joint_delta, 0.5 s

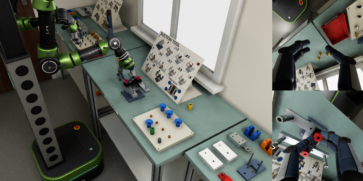R joints 13 -18 120 -27 -73 -136, 375 -333 126, -1 2 -100, -57 82 2, 14, tips 0 -17 145, 12 16 146, -12 14 146. L joints -36 -34 137 -46 -83 -97, 318 164 188, 26 -6 -96, 68 72 14, 42, tips 0 30 145, 12 -29 146, -12 -29 146. Torso joints 763. Base. Camera -211 -1302 970, 43 64 -63, 83 -56 -1

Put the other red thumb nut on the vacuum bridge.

R496502501491487518486t500515494i500487495m500489496 L500500500500500500501t500500500i500501500m500501500 B500500500
